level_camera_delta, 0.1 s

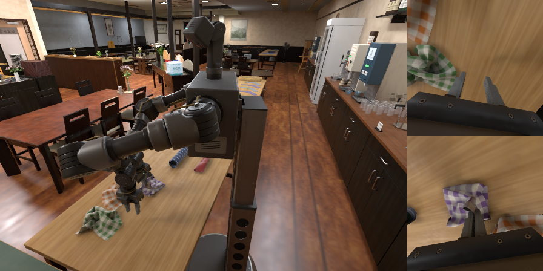R -332 779 924, 9 97 21, -44 23 -87, 2. L -331 753 700, 0 100 0, 96 0 -27, 42. Base. Camera 841, 0 45 89, 100 0 0

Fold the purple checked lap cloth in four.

R497519495502500500503 L500500500 B500500500
